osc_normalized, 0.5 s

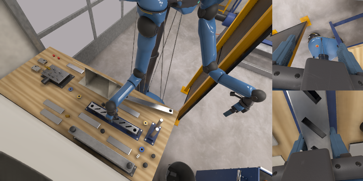R 204 -510 843, 0 1 -100, 53 -85 -1, 50. L 623 230 1069, 0 0 -100, 0 -100 0, 94. Base. Camera 593 -614 1884, -43 33 -84, 48 87 9

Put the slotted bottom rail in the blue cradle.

[-0.005, 0.001, -0.045, 0.000, 0.000, 0.000, 0.26, 0.000, 0.000, 0.000, 0.000, 0.000, 0.000, -1.00, 0.000, 0.002, 0.001]
